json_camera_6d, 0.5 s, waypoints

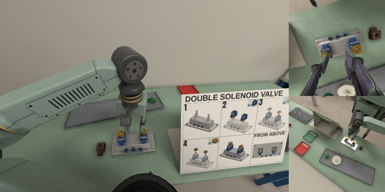R -37 116 397, 0 77 64, -99 -9 11, 40. Base. Camera 475, 0 -77 -64
{"arm": {"position": [-0.037, 0.116, 0.397], "rotation": [-0.143, 0.632, -0.761, -0.990, -0.095, 0.107], "gripper": 0.040}, "base": [0.000, 0.000, 0.000]}

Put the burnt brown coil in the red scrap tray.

{"arm": {"position": [-0.167, 0.131, 0.401], "rotation": [0.019, 0.453, -0.891, -1.000, 0.019, -0.011], "gripper": 0.040}, "base": [0.000, 0.000, 0.000]}
